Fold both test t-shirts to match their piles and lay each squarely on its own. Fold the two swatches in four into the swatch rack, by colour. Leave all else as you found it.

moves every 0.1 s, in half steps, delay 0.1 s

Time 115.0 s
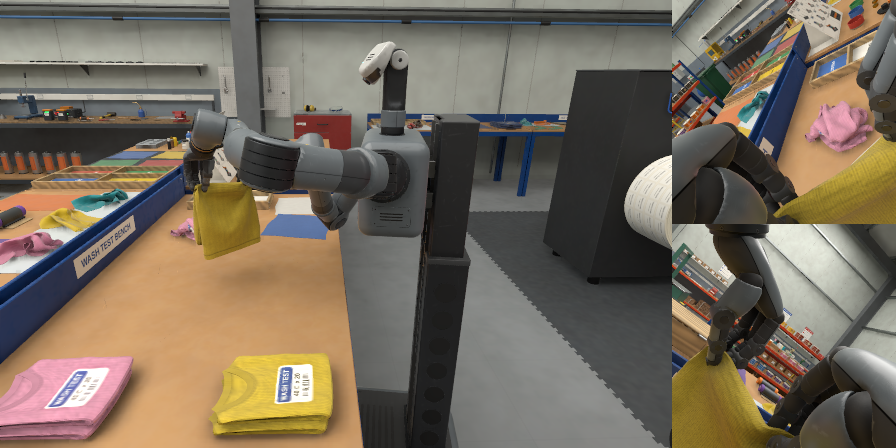C520 R436574546442581510420442512000t519543621i525560625m506559625r487554621e500617595 L411574528491599511558514420002t516460622i525441625m506441626r487449621e474536426

L500500498
hold
L500500500
hold
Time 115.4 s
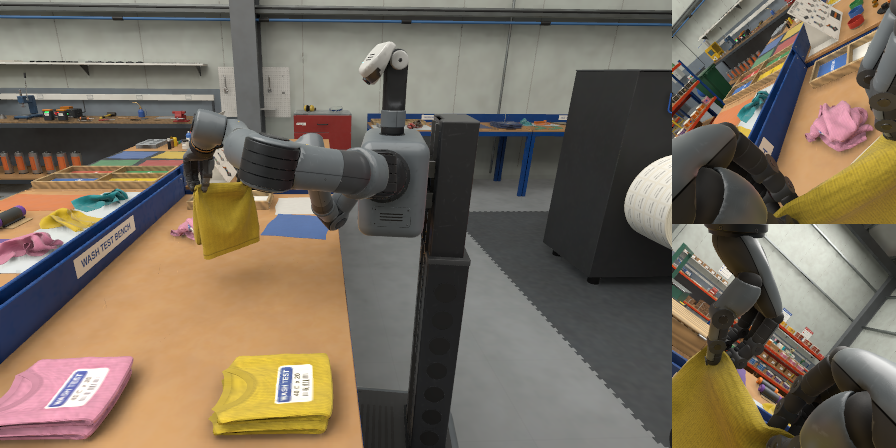C520 R436574546442581510420442512000t519543621i525560625m506559625r487554621e500617595 L411574528491599511558514420002t516460622i525441625m506441626r487449621e475536426

hold
hold
hold
hold
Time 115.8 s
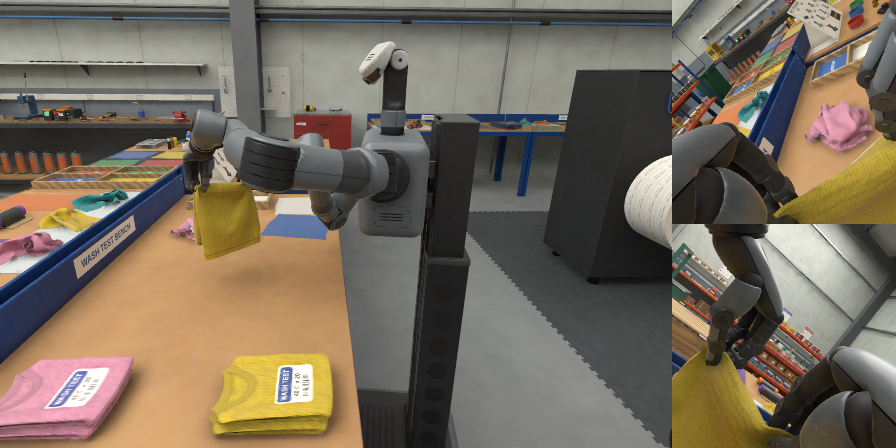C520 R436574546442581509420442512000t519543621i525560625m506559625r487554621e500617595 L411574528491599511558514420002t516460622i525441625m506441626r487449621e474536426

hold
hold
hold
B500500505
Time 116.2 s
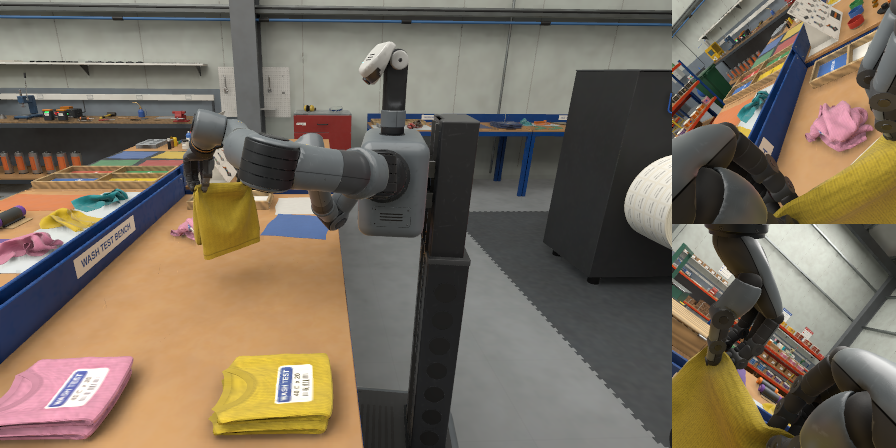C520 R436574546442581509420442512000t519543621i525560625m506559625r487554621e500617595 L411574528491599511558514420002t516460622i525441625m506441626r487449621e474536426

B500500515
B500500528
R501498496 L501500496 B500500540
R501498494 L501500494 B500500550
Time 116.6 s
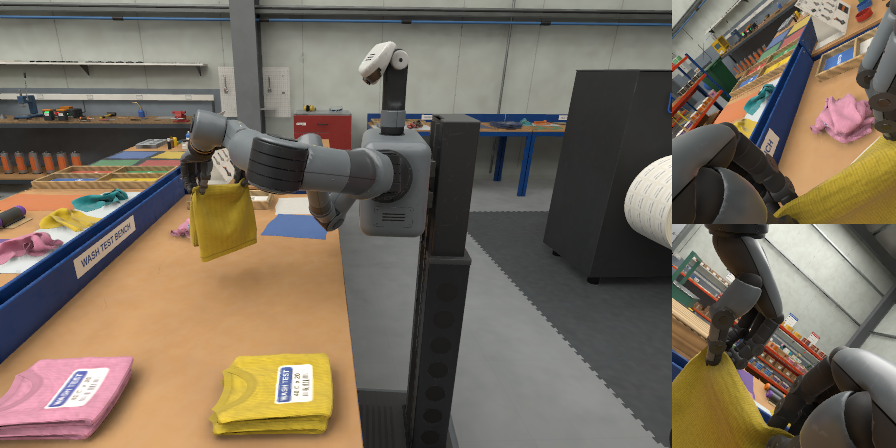C520 R435574540442581506419442507000t519543621i525560625m506559625r487554621e498617593 L411574521491599511562514423002t516460622i525441625m506441626r487449621e478536423

B500500559
L501498498 B500500566
B500500571
R501500498501498498500 L501498498500498500500 B500500575
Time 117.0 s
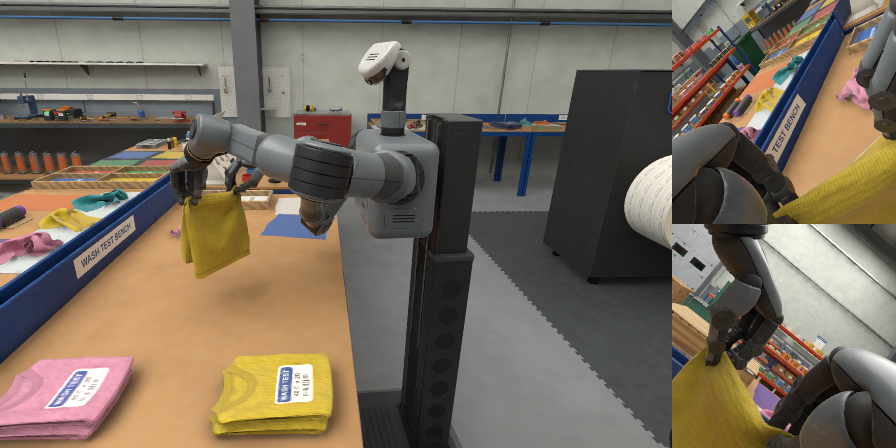C520 R435574518442581496419442493000t519543621i525560625m506559625r487554621e487617583 L415574494489599509575514436002t515460622i525442625m506441626r487449621e497536412

R501500498 B500500578
R502500501500500500500 B499500579
R502498501i498480492 L502500501m500513494 B499500577
B500500572
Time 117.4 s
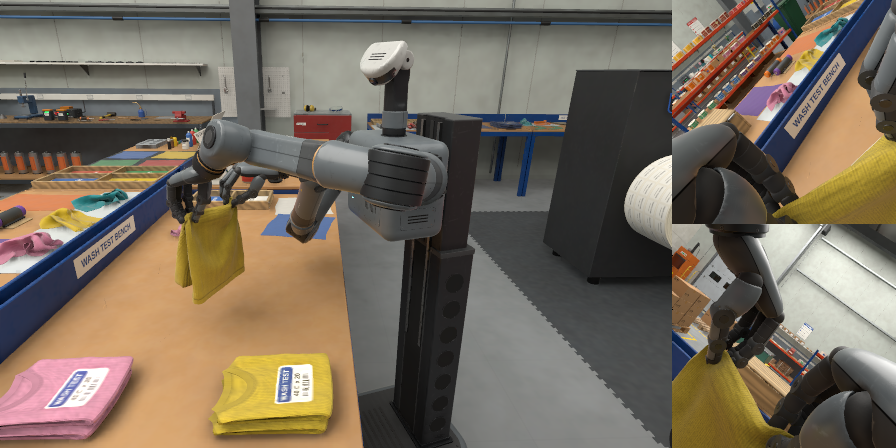C520 R440574491445582482423442473000t519543621i525560625m506559625r487554621e476617566 L426574463487599506588514456002t515460622i524442625m506441626r487449621e526536402

Rt502524488r500499500 B500500566
B500500558
B500500549
R500500503 B500500539
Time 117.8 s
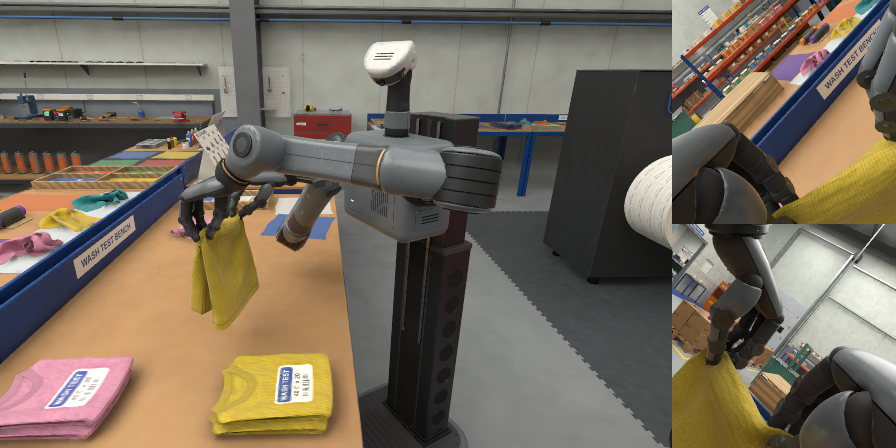C520 R449574470449582472429442459000t519543621i525560625m506559624r487553621e470617549 L441574440486599504595514473002t514460622i524442625m506441626r487449621e551536399

B499500528
R498500504 L498500504 B499500516
L497500505
hold
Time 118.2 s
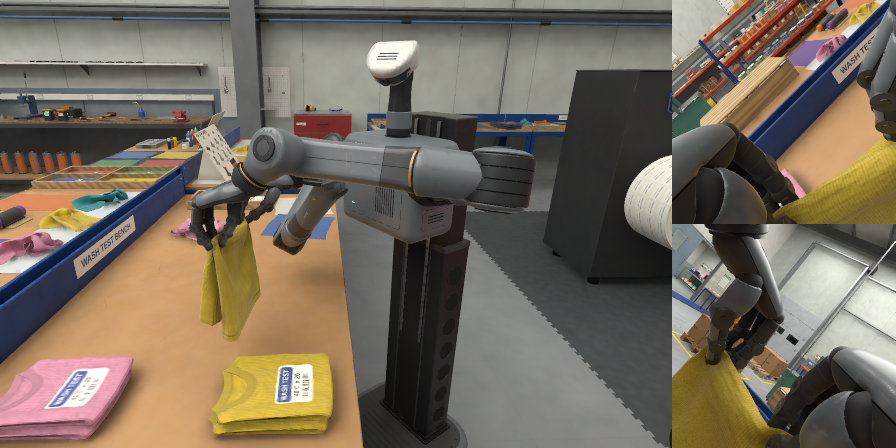C520 R454574463451582469433442454000t519543621i525560625m506559624r487553621e468617542 L448574433486599503597514480002t514460622i524442625m506441626r487449621e563536400

hold
hold
L502498499500502500500
hold
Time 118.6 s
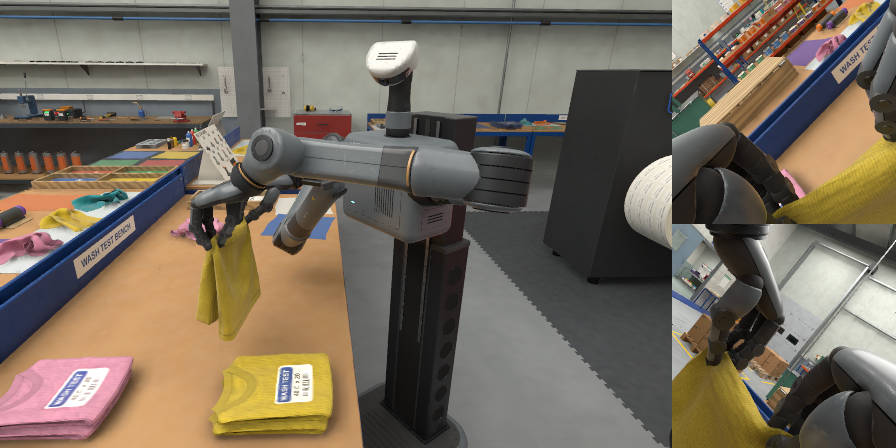C520 R454574463451582469432442454000t519543621i525560625m506559624r487553621e468617542 L447574433486599503597514480002t514460622i524442625m506441626r487449621e563536400

hold
hold
hold
hold
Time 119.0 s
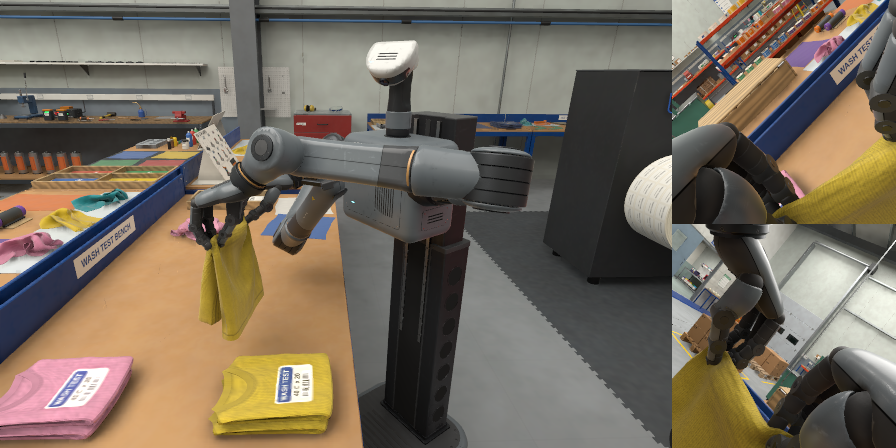C520 R454574463451582469432442454000t519543621i525560625m506559624r487553621e468617542 L447574433486599503597514479002t514460622i524442625m506441626r487449621e563536400

hold
hold
hold
hold
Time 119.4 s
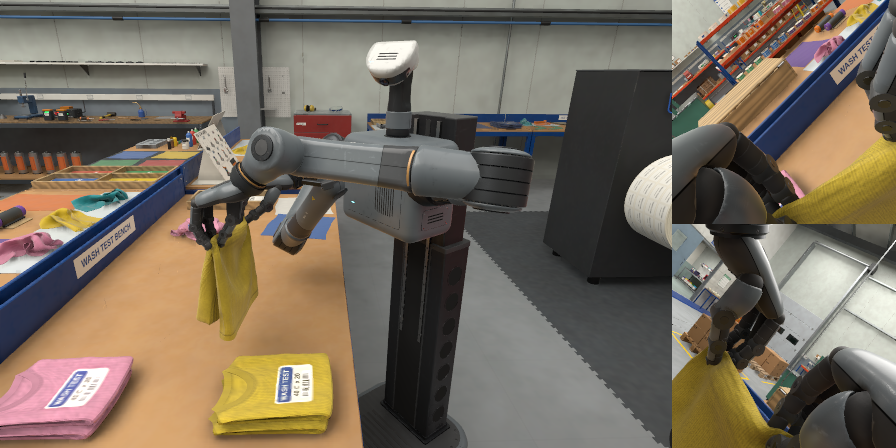C520 R454574463451582469432442454000t519543621i525560625m506559624r487553621e468617542 L447574433486599503597514479002t514460622i524442625m506441626r487449621e563536400

hold
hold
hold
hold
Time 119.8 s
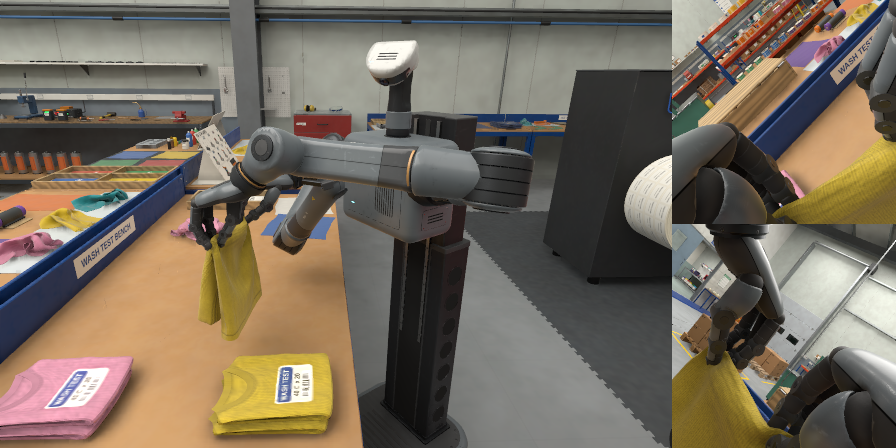C520 R454574463451582469432442454000t519543621i525560625m506559624r487553621e468617542 L447574433486599503597514479002t514460622i524442625m506441626r487449621e563536400

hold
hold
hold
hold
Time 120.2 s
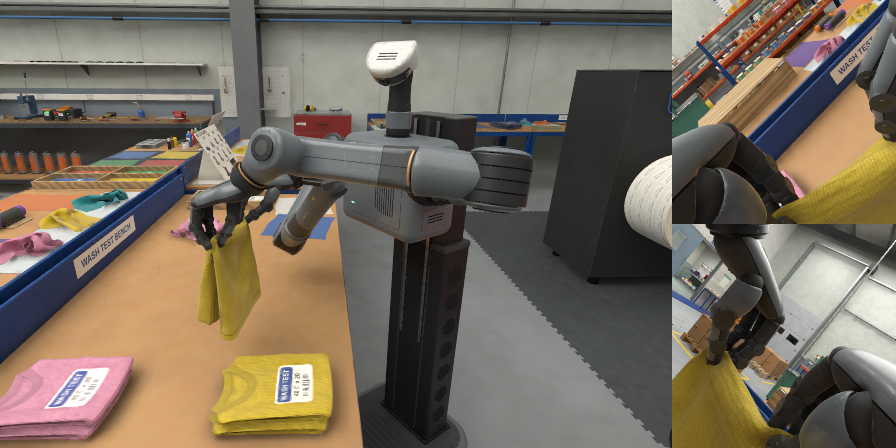C520 R454574463451582469432442454000t519543621i525560625m506559624r487553621e468617542 L447574433486599503597514479002t514460622i524442625m506441626r487449621e563536400

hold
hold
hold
R495498491502498499500 L495500491500498500500
R488498482502496499500 L492500481500496500500
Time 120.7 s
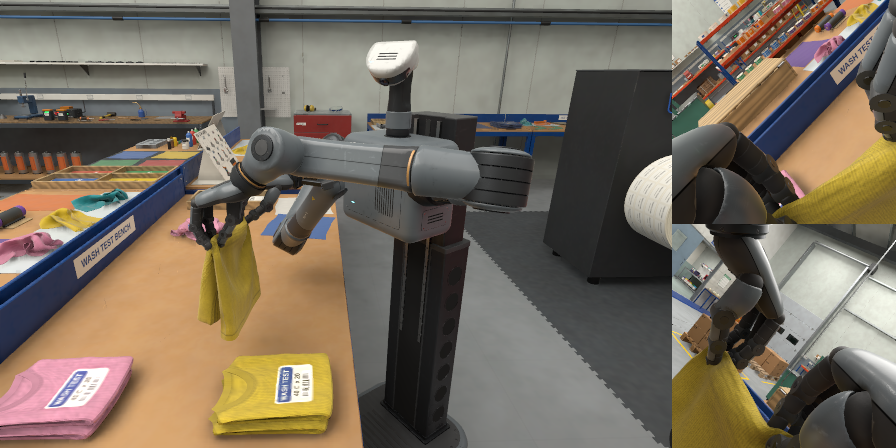C520 R454574463452582469432442454000t519543621i525560625m506559624r487553621e468617542 L447574433486599503597514479002t514460622i524442625m506441626r487449621e563536400

R482498471502494499500 L489502468500494500500
R479498461502492496500 L486502460500492500500
R476500458503492495500e477482485 L486500457500492500500
R476500458502492496500e464474490 L490500456500492500500
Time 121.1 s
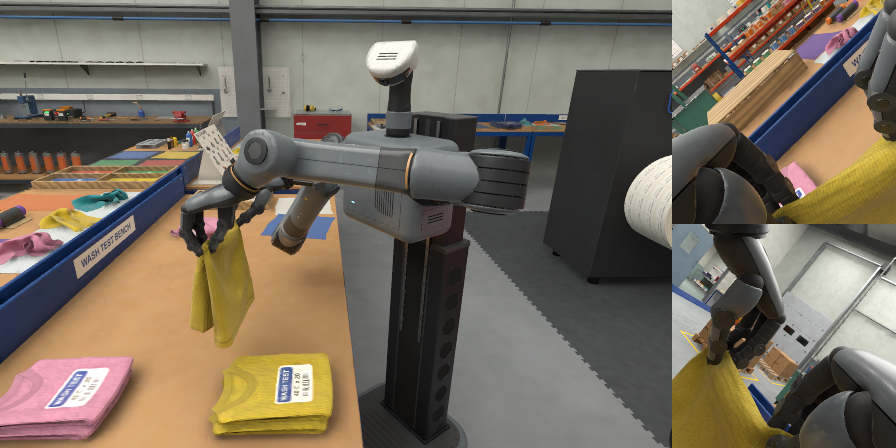C520 R450574456455584468433445450000t519543621i525560625m506559624r487553621e468616539 L445574425486599502598514484002t514460622i524442625m506441626r487449621e562537400

R479500458502492496500e473478489 L490500456500492500500
R480500457502492496500e485482484 L492500455498492501500
R486500454503492497500e480476485 L496500454498492501500
R489502455503492497500e473472489 L499502454500490500500
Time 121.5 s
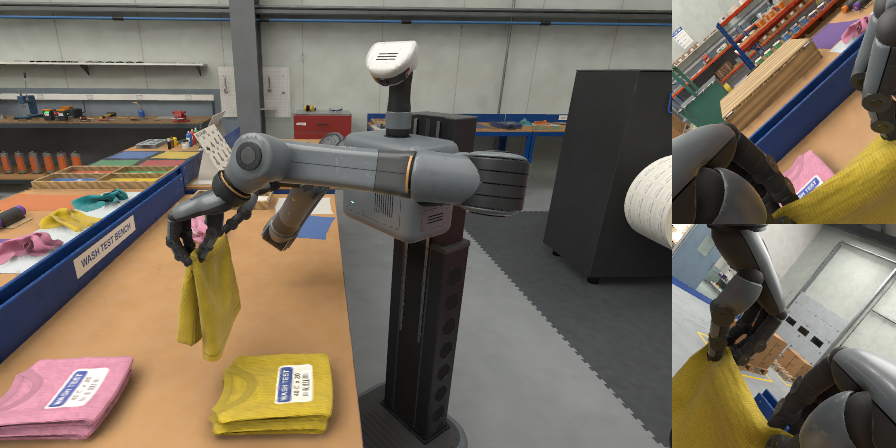C520 R445574446460586468434448445000t519543621i525560625m506559624r487553621e462611536 L443574416486599501598514490002t514460622i524442625m506441626r487449621e562537399

R491502453502490496500e477476488 L500504456501490502500
R491504453500488497500 L502506458500490503500
R494506454502488499500 L503504456500490503500
R495508455502490499500 L504504453500488503500
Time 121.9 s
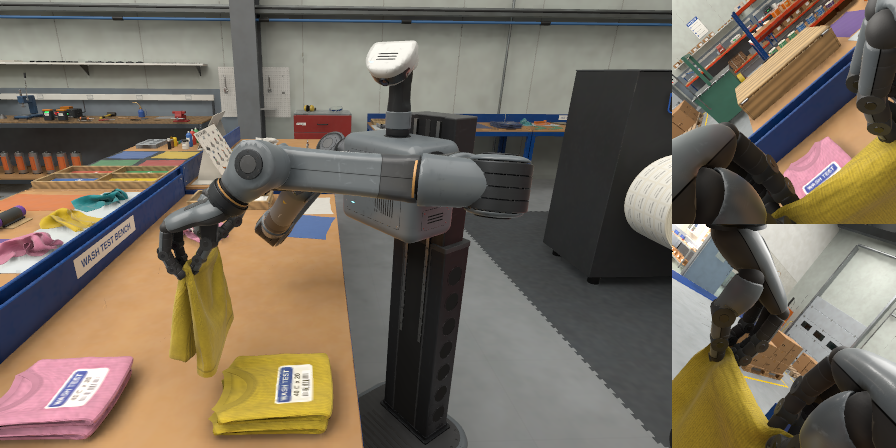C520 R443575436464587467438451439000t519543621i525560625m506559624r487553621e458606533 L443575406485599501599515497002t514460622i524442625m506441626r487449621e563538399

R494508454500490497500 L506508454498488504500
R493508457499490498500e485482491 L508512455500490503500
R495506465500490500500e478476498 L506510462500492503500
R496506475e482480499 L504506473498494501500
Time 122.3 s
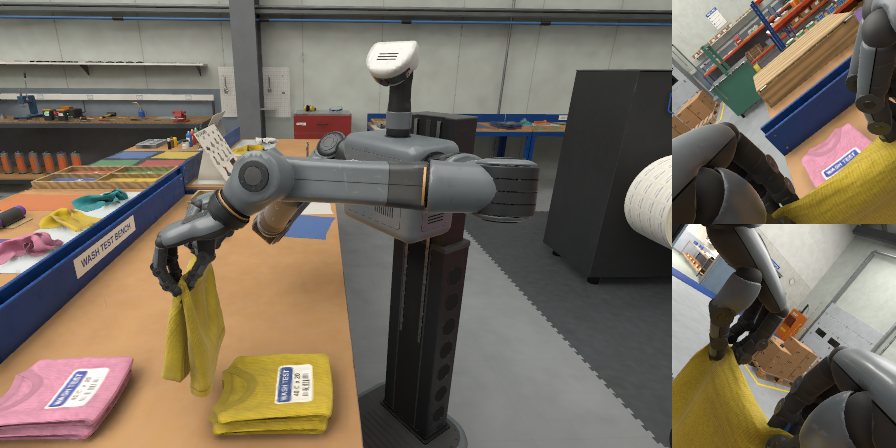C520 R442577426467588465442452434000t519543621i525560625m506559624r487553621e457603529 L444577396483598499598517505002t514460622i524443625m506441626r487449621e565539399

R498502488500496500500e490490500 L504502486
Re496496501
hold
hold
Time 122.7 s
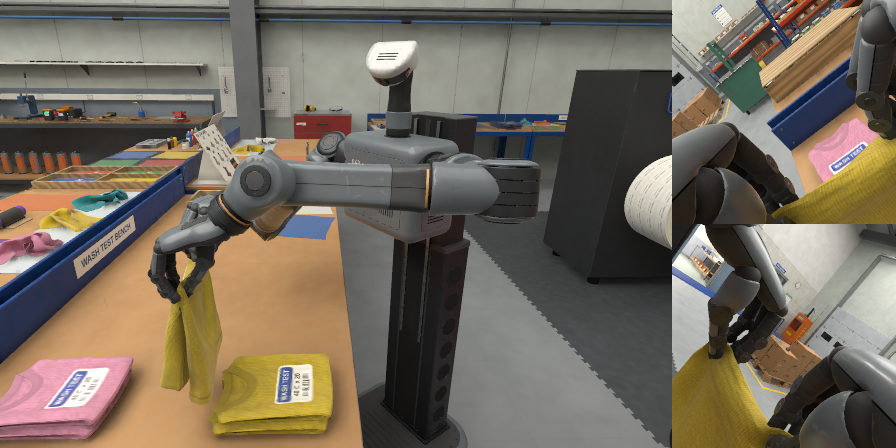C520 R442577424468588464443452433000t519543621i525560625m506559624r487553621e454600529 L445578393482598498598518507002t514460622i524443625m506441626r487449621e566539399

hold
hold
hold
hold
hold
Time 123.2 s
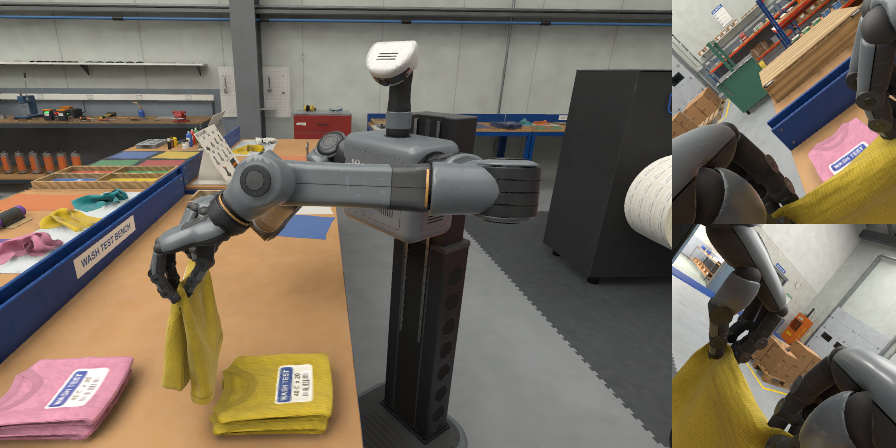C520 R442578424468588464443452433000t519543621i525560625m506559624r487553621e454600529 L444578393482598498598518507002t514460622i524443625m506441626r487449621e566539399

R500500500
R500502500 L500502500
R500510497 L500510497
R502522496502500499500 L502520496
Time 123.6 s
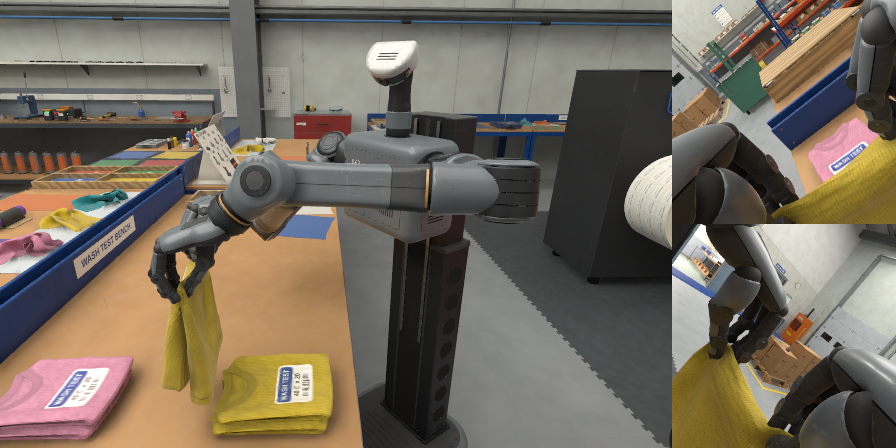C520 R442578424468588464443452433000t519543621i525560625m506559624r487553621e454601530 L444579393482598498598518507002t514460622i524443625m506441626r487449621e566540399

R504532492 L502530493501500502500
R505538491 L505536491
R509536492502500499500 L510536490500500503500
R513532494 L513530494
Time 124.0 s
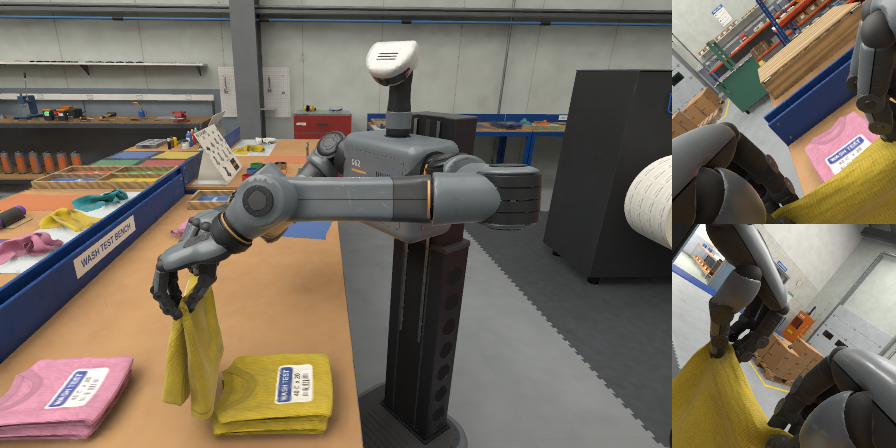C520 R442585422469588465443453432000t519543621i525560625m506559624r487553621e456603531 L445585392482598499598518507002t514460622i524443625m506441626r487449621e567542398

R519524498 L519524498500500503500
R527520501502500499500 L524518501e525492503
R534516504 L534514504e534490504
R539514504502500499500 L542512505
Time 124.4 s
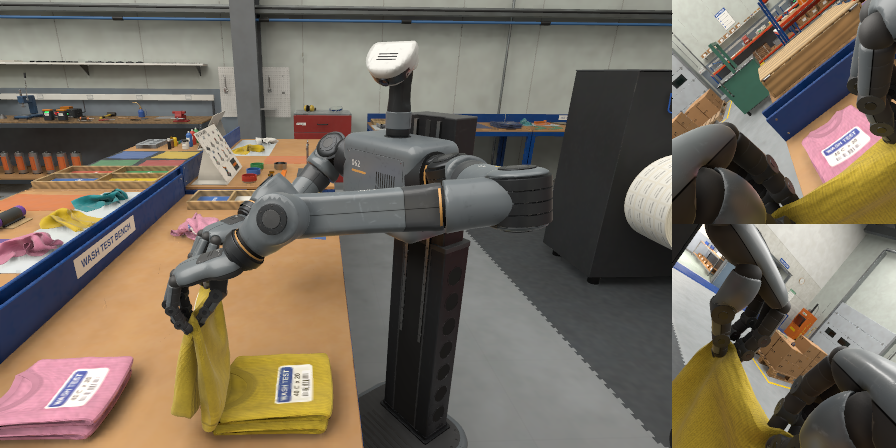C520 R447591422470589466442455432000t519543621i525560625m506559624r487553621e458605531 L450590391480598499598520507002t514460622i524443625m506441626r487449621e571542399

R544512503e497498500 L545514505500500503500
R541514503502500499500e486490501 L542516505
R537518504503500497500e493494501 L538520503
R534522504 L532520502
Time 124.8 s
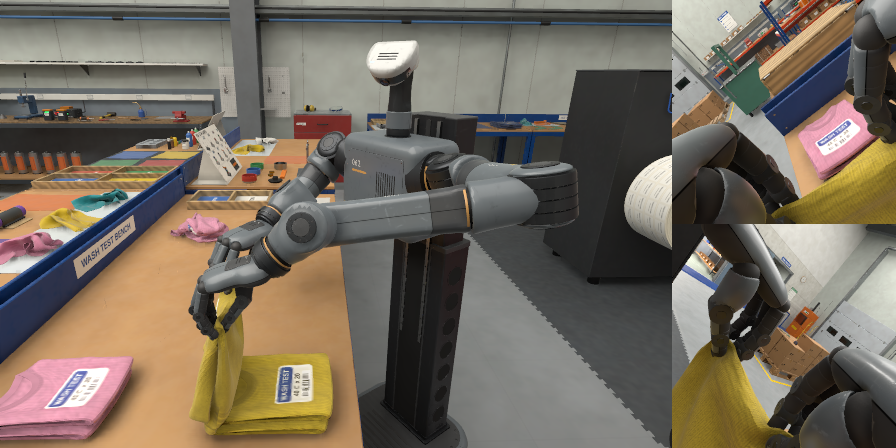C520 R456594422470590467442456432000t519543621i525560625m506559624r487553621e458605531 L459593392478598498597522507002t514460622i524443625m506440626r487449621e580541400

R534522504503498497500 L531522503501500502500
R534522504503498497500e499500498 L531522503
R531524503503500497500e489490499 L531526503
R531528503503500497500e494494499 L531526506498500501500
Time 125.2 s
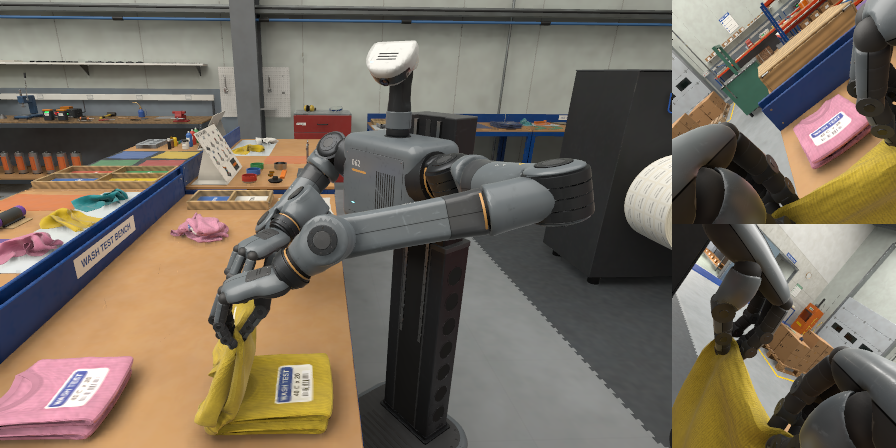C520 R463599423472591469442458431000t519543621i525560625m506559624r487553621e459606531 L466598393477597498597523507002t514460622i524443625m506440626r487449621e587541402

R529528505503500497500 L531526503500500503500
R529526505503500497500 L532528505
R531524503503500497500 L532528505
R531526503503500497500 L532528502
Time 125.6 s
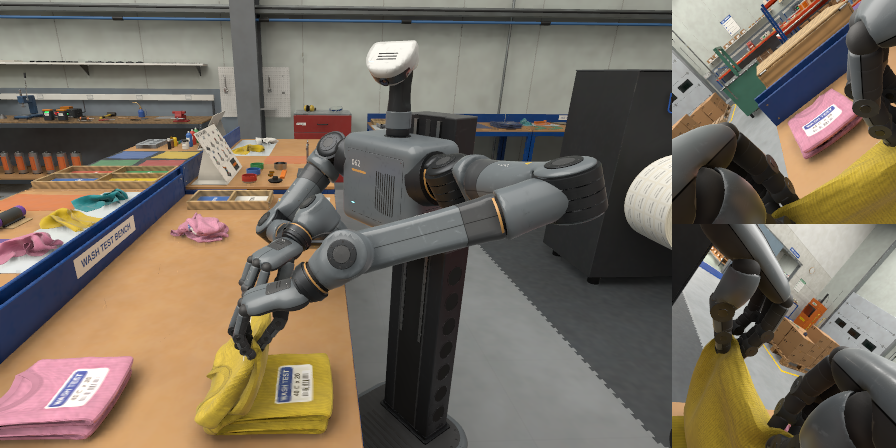C520 R471606424474592471441461430000t519543621i525560625m506559624r487553621e460607530 L474605394476597498597524507002t513460622i524443625m506440626r487449621e594541404

R529528505503500497500 L531528503
R529530505503500497500 L529528505
R529528505503500497500 L529528505
R528526503503500497500 L529528505
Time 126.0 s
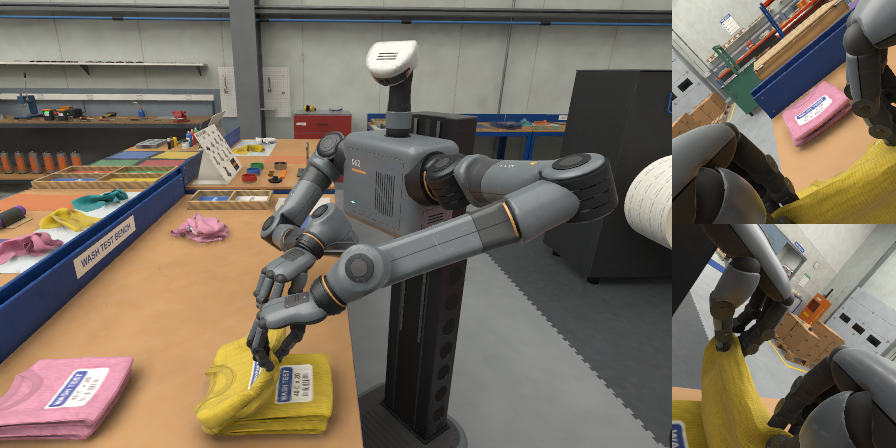C520 R477611425475593472440463429000t519543621i525560625m506559624r487553621e463609530 L479611394476597498597524507002t513460622i524443625m506440626r487449621e597540405

R527528504503500497500 L528530506
R527530504503500497500i498480492 L528530506500500497500
R529530505503498497500 L527528504
R529530505503498497500e508506501 L525528503
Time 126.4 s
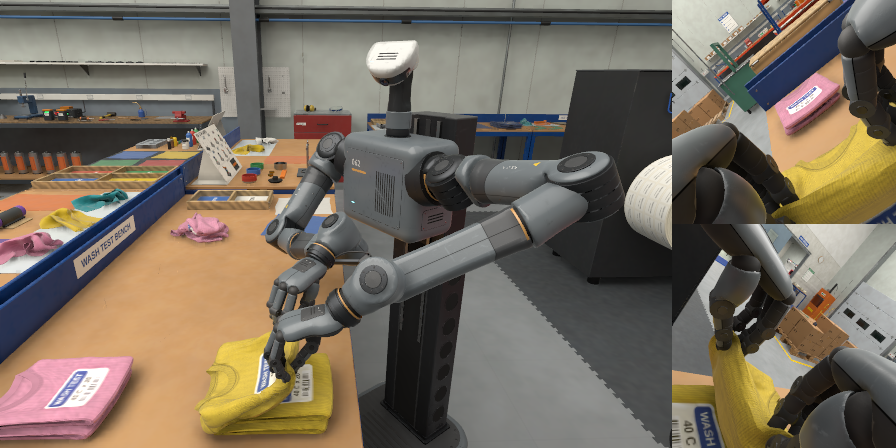C520 R483617425477594475439466428000t519543621i525560625m506559624r487553621e466611530 L486617395477597498597523507002t513460622i524443625m506440626r487449621e600540407

R527530504503500497500r500499500e507506499 L525530503499500498500
R525530503503500497500e512508498 L525532503500500497500
R524530501505500496500e513508500 L524534504
R522530502503500495500 L524534504500500497500
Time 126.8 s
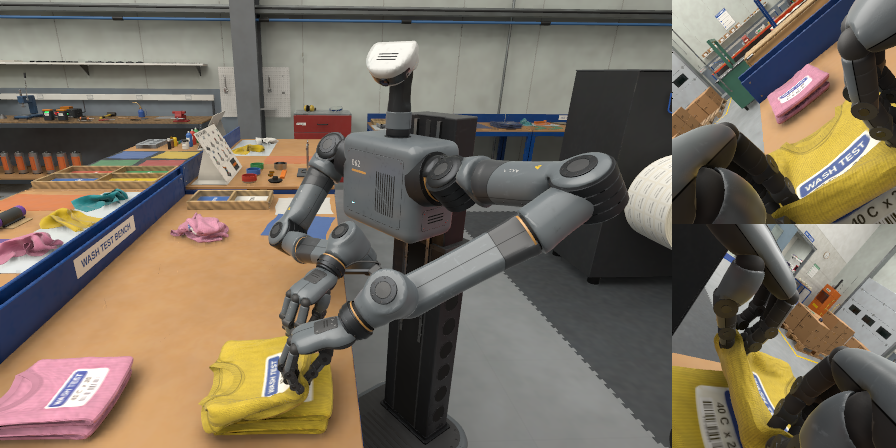C520 R488624426479595477439468427000t519542621i525560625m506558624r487552621e468613530 L491623396479598498597521507002t514460622i524443625m506440626r487449621e602541408

R521532504506500495500m500490496 L524536504501500494500
R520532502506500495500i498480492 L520534502
R517526502506500495500t502525487 L516530500500500497500
R511520501i498479491 L510522500
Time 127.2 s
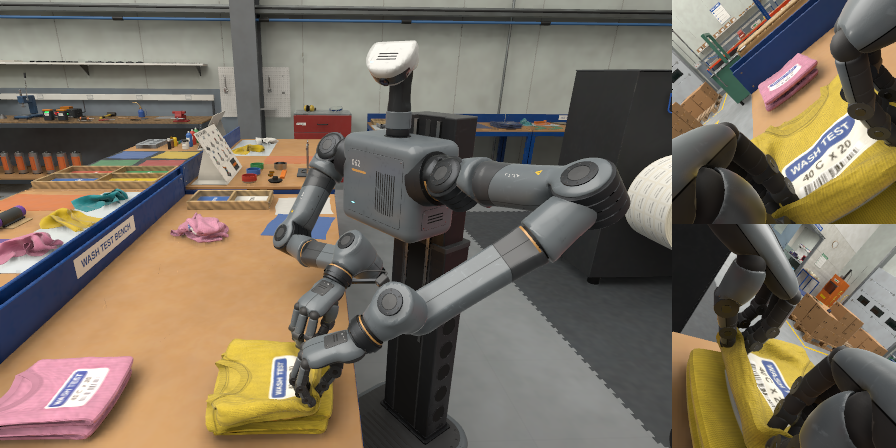C520 R493631427482596481438474426000t519542621i525560625m506558625r487552621e471614530 L496631397481598498598519507002t513460622i524443625m506441626r487449621e603543408

R506510501t502526487m500490495
L503502500
hold
hold
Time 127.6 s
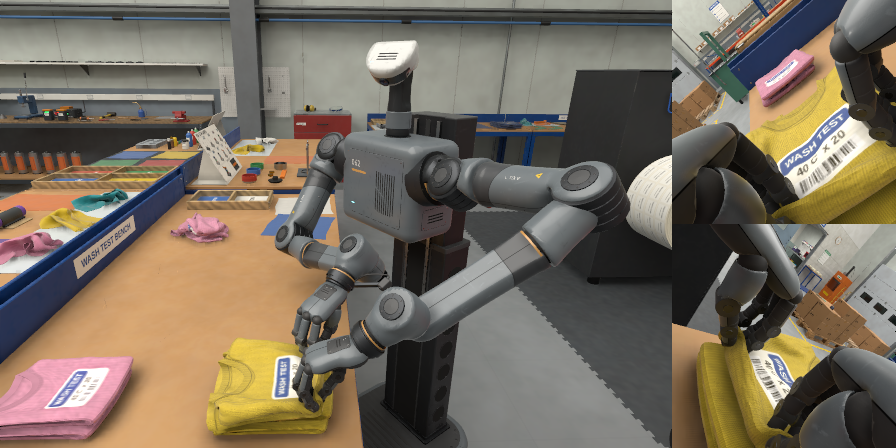C520 R494633427483597482437475426000t519542621i525560625m506558625r487552621e472615530 L497633397482598499598518507002t513460622i524443625m506441626r487449621e604545408

R501502502 L503502500
R503504500 L504504502
R504506502 L506504501
R507506502 L508506501
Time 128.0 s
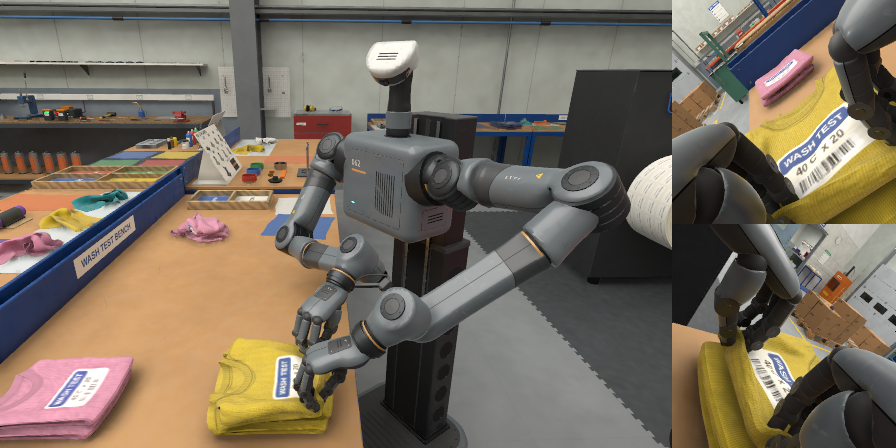C520 R494633427483597482437475426000t519542621i525560625m506558625r487552621e473615530 L497633397482598498598518507002t513460622i524443625m506441626r487449621e604545408

R508508504 L508506501
R507510502502500499500 L510508500
R506510501 L508508501
R506510501 L507508499
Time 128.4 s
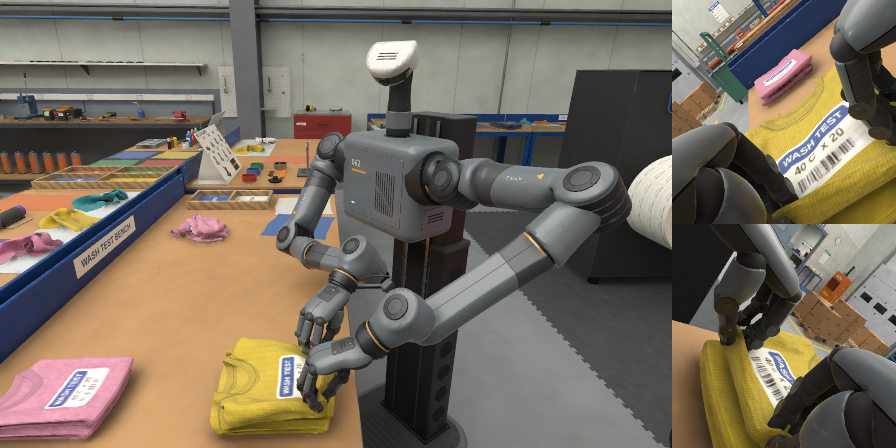C520 R496634427483597481437475426000t519542622i525560625m506558624r487552621e473615530 L498634397481598498598519507002t514460622i524443625m506440626r487449621e605545409

hold
hold
hold
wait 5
Rt502525487 Lt507470486
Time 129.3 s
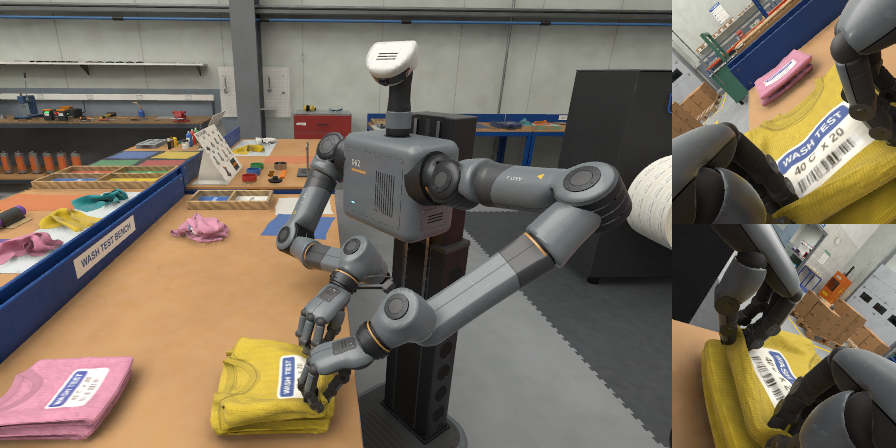C520 R496634427482597481437474426000t519542622i525560625m506558624r487553621e473615530 L499634397481598498598519507002t514460622i524443625m506440626r487449621e606545409

R504508502t501517493i499485494m500493497r500502500 L507508499t506479492i499515494m500510496r500498500
R505506503t499501499i500495498m500499499r499506500 L509508498t504496499i500504498m500503498r499493500
R507506505t498492502i500500499m500501500r499507500 L510508500t503504501i500500499m500502499
R507506505t498486502i501505500m500506500r499511500 L510506500t503510501i501493500m500496499r499489500
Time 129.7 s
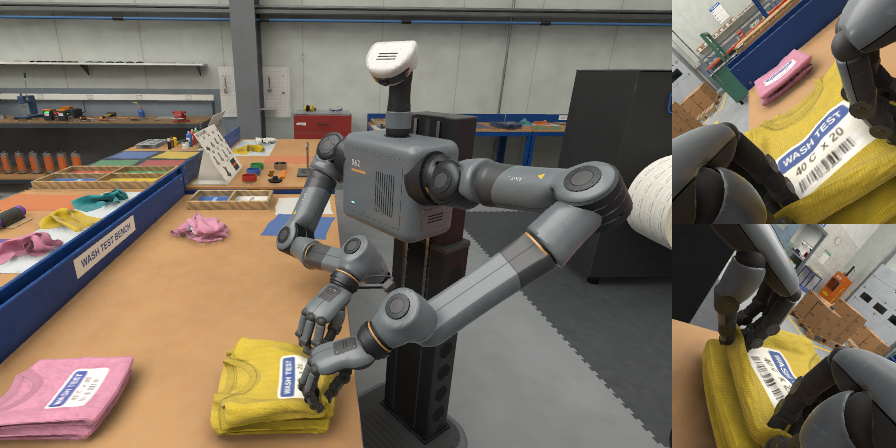C520 R496634428483597481437475426002t519541622i525560625m506560625r487556621e474615530 L499634397481598498598519507004t515462623i525442625m506439626r487445621e606545409

R505504503t498489502i500502500m500503500r499506500 L512504498500500497500t502506501i500498500m500500499r500496500
R505504503t498487501i501506500m500507500r499508500 L510504500t502509500i501494499m500496498r499493500
Rt499493500i500503499m500504500r500502500 L508502501t500502500i500497499m500499498r500498500
R503504503t499488500i501508499m500509500r499506500 Lt499506500i501492499m500493499r499493500
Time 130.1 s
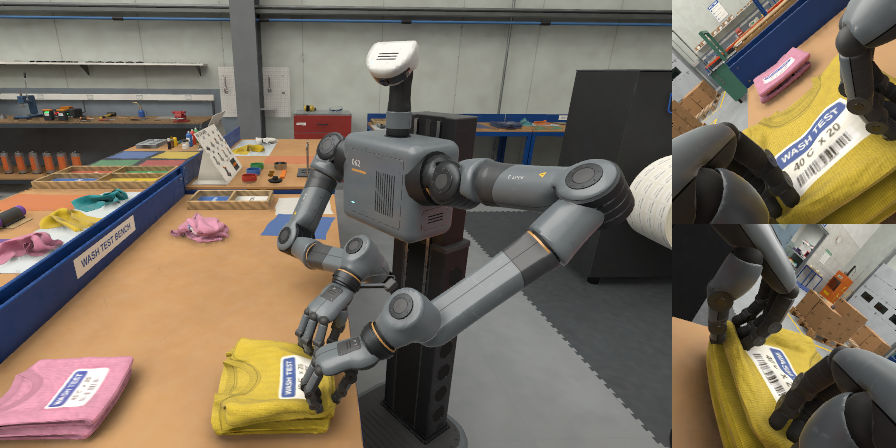C520 R498634429483597482437475426021t517529624i525566625m506566624r486566621e474616531 L501634397482598498598518507019t518471624i525435625m506435624r486437621e607544410

Rt500489500i501508500m500508500 L504502502t499505500i501491500m500492500r499493500
Rt500493500i501507500m500507500 Li501492500m500492500
R500500500t501501500
Rt501504500i500501500 Lm500497500
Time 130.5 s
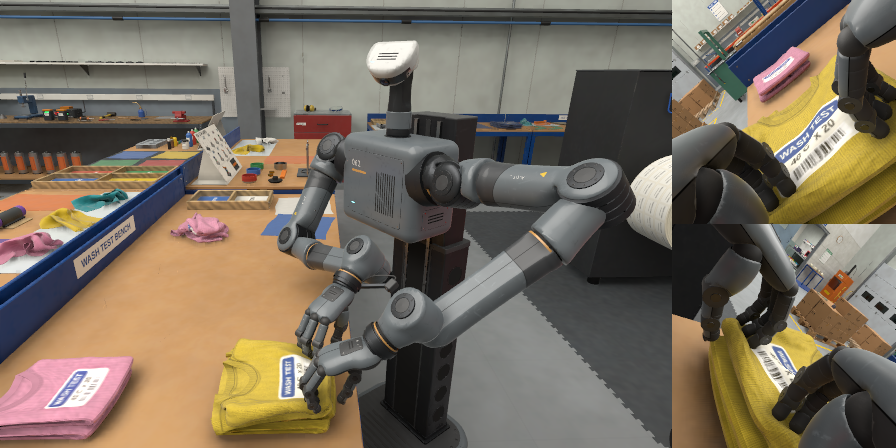C520 R498635429483597482437475426039t516518623i526574624m506574624r485570621e474616531 L502634397482598498598518507033t517476624i526426624m506427624r485429621e607544410

Rm500500501
Rt500502500i500499500m500499500 Li500501500m500500501
Ri500498500m500498500 Li500502500m500501501
R500498500t500501500i500501500m500501500r500499500 L500500500t500498500i500498501m500497501r500501500
R500492500t500507499i500498500m500498500r500498500 L500494500t501492499i500501500m500499500
R500486500t500501500i500501500m500500501r500501500 L500488500t500502500i500502500m500502500r500499500
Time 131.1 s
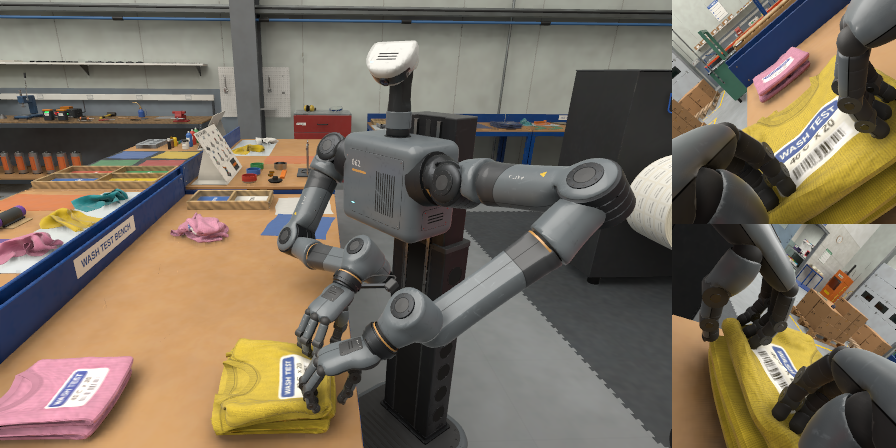C520 R498634429483597482437475426035t517522624i526573624m506574624r485570621e474616531 L502634397482598498598518507034t517477624i526426624m506426624r485429621e607544410

R503478500t500504499i500498500m500498500r500499500 L500478500i500503500
R504472502t500495501i500500501m500499500r500503500e495492491 L503472500t500506500i500501500m500501500r500497500
R503468503r500503500 L503468500
R501470502t500494500i500501500m500501500 L502468499t500502500i500499500
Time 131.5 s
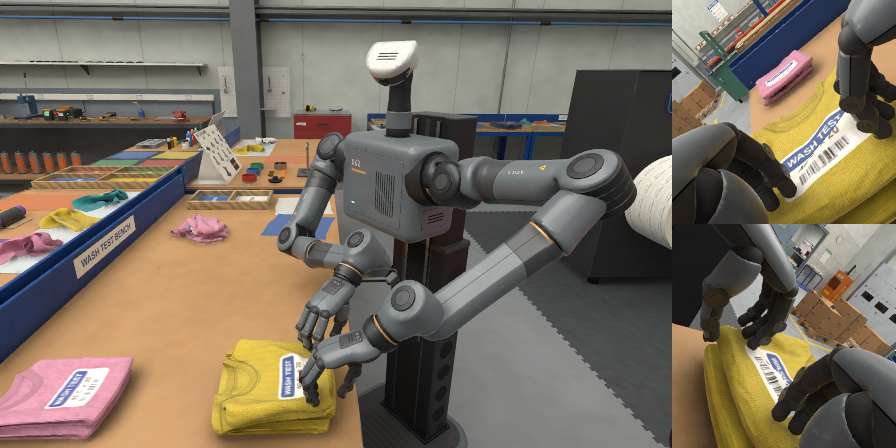C520 R498630429483597482437475426030t517526623i526573624m506573625r485570621e474615530 L502630397482598498598518507033t517478624i526428625m506428624r485428621e607540411

R500472503t500497500r500502500 L502468496
R498472507 L505472496m500499500r500499500
R494474512502502499500 L508474491500502497500t500501500i500499500
R491476520m500501500r500501500 L507476492501506494500t500501500e492460512
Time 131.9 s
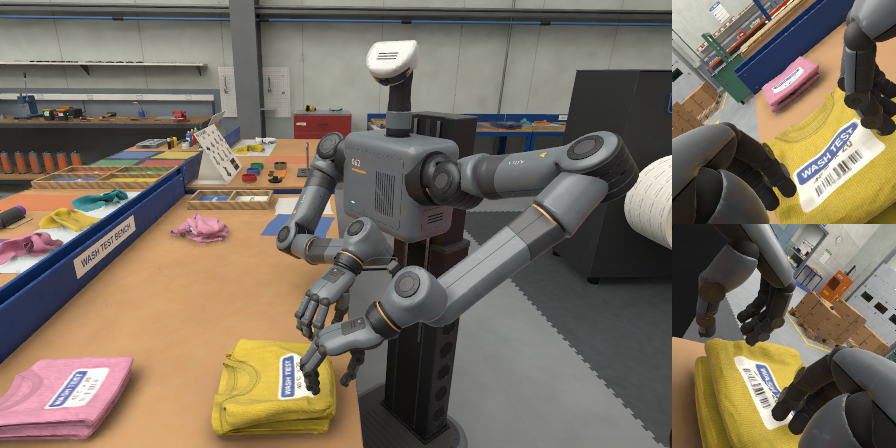C520 R498624430483597482437475426037t517520624i526574625m506573625r485574621e474614528 L503623397482598498598518507036t517480624i526427624m506427624r485426621e607533414

R486478527502502499500 L504480492501506494500e489464509
R483480529502502499500 L505484491501506494500e496474508
R484480534502502499500t500499500i500501500 L504478486500506497500t500501500i500499500m500499500e506484508
R482478545503502497500 L509478480500504497500e512488508
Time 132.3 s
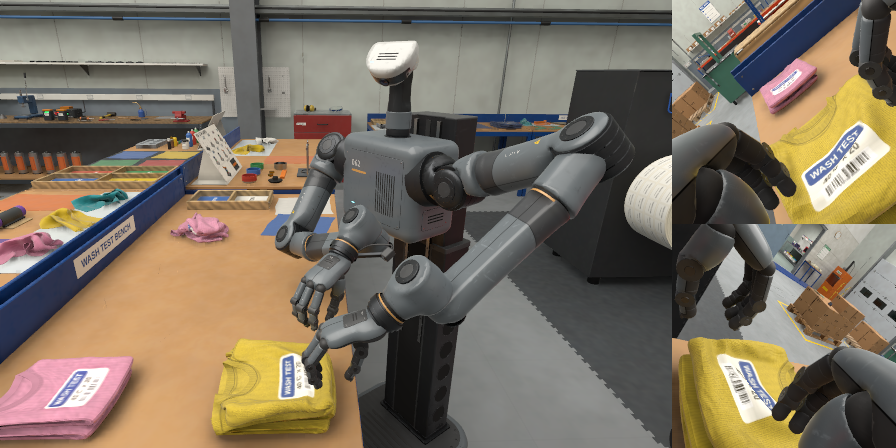C520 R495618436484597483436477427038t517520624i526574625m506574625r485574621e472615531 L504618394485599499599515502037t517480624i526426624m506426624r485426621e605526416

R476474556503502497500r500501500 L508476475500504497500r500499500e512494506
R469476564 L509476472502506496500e511498504
R466478569502502499500t500499500i500501500m500501500 L509478470502506496500t500501500e510500502
R462478574503504497500 L508478465502506496500e510502502
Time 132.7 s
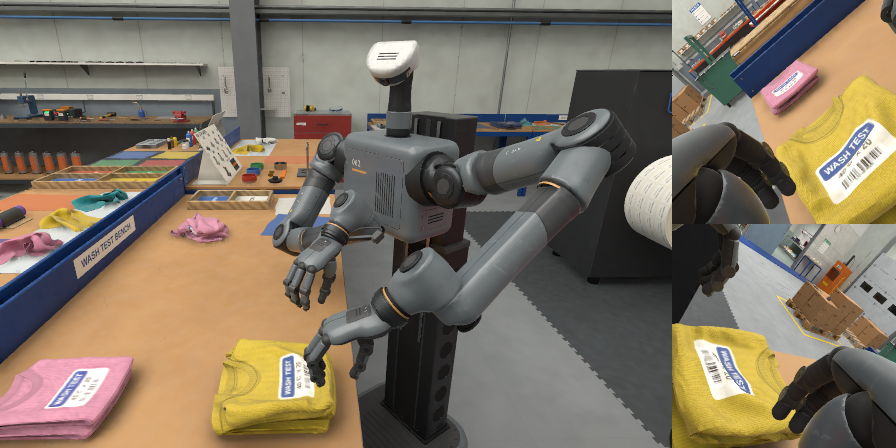C520 R491614447485598484435479427039t517519624i526575625m506574625r485575621e469616538 L506613389487599499599513499039t517481624i526425625m506425624r485425621e606526416

R462478580e479502560 L508478465500506497500i500499500m500499500r500499500e507502502
R458476585504502499500e481502572 L510478461500506497500e508504501
R460478581e521520571 L510480464500504497500e507504499
R469484564502500499500e604558552 L509488472500504497500e506504501
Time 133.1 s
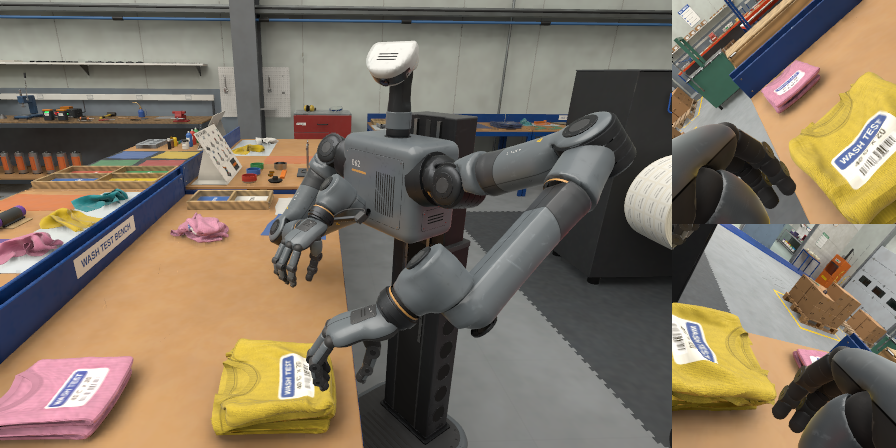C520 R482608464487598486433481428040t517518624i526575625m506575625r485575621e465617552 L508608382489599500599511495040t517482624i526425625m506424624r485424621e606527416

R477492542502502499500e644564525 L506492482e506502501
R488498520e593532507 L505496491e507500502
Re530508499 L502500496e505498503
L497502500500500497500e504498502
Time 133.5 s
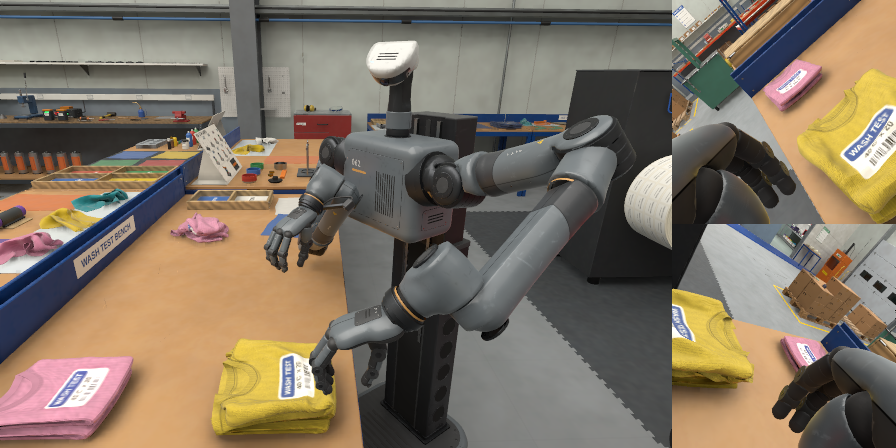C520 R477606474488598487433482428040t517518624i526575625m506575625r485575621e486627560 L510606377490599501599510493041t517482624i526424625m506424624r485424621e606528415

Le505496503
Le507496505
Le507496505
Le507496505
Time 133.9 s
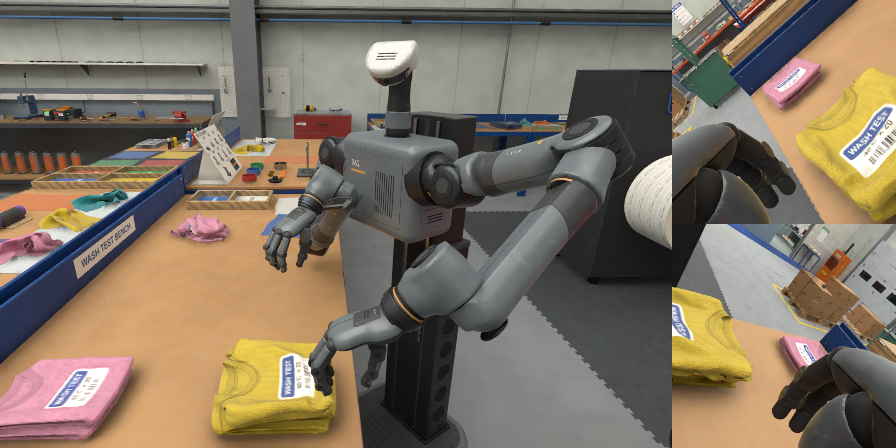C520 R477606474487598487433482428040t517518624i526575625m506575625r485575621e486627560 L509606377491600501599509494041t517482624i526424625m506424624r485424621e606528415

L499500498
hold
Rt500498500i500502500m500502500r500502500 L497500500500502500500t500502500i500499500m500499500r500498500
R496500495501496502500 L486498496500508500500
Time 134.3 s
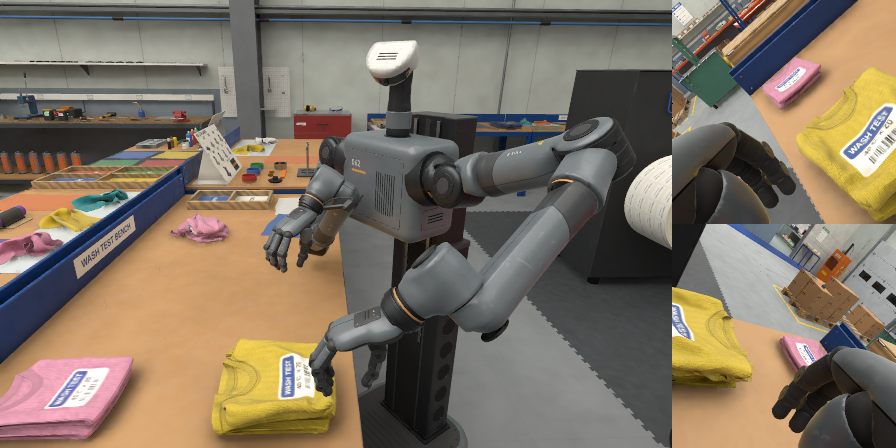C520 R477606474487598487433482428040t517518624i526575625m506575625r485575621e486627560 L509607377491600501599509494041t517482624i526424625m506424624r485424621e606529415

R490500488503490500500 L473498489500514500500t500502500i500498500m500498500
R480502478504484499500t500497500i500503500m500503500r500503500 L457502478499522498500t500503500i500497500m500497500r500497500
R473506473505478496500t500498500i500501500m500502500r500502500 L440506474497530497500t500502500i500498500m500498500r500499500
R472508471505476496500t500495500i500505500m500505500r500505500 L434512476497534497500t500505500i500495500m500495500r500496500
